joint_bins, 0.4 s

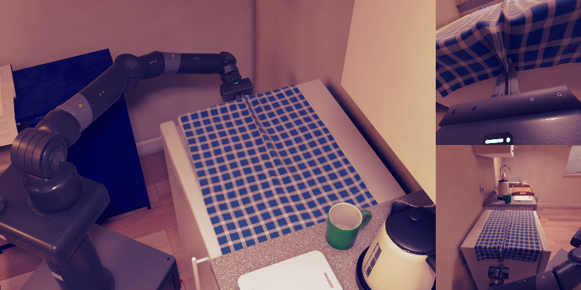R joints -4 93 -60 44 -7 93 113, 638 -354 776, -69 -69 -20, -71 71 1, 3. Camera -564 -896 2038, 59 33 -74, 44 -90 -5

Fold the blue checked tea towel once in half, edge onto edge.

127 124 131 127 132 128 128 0
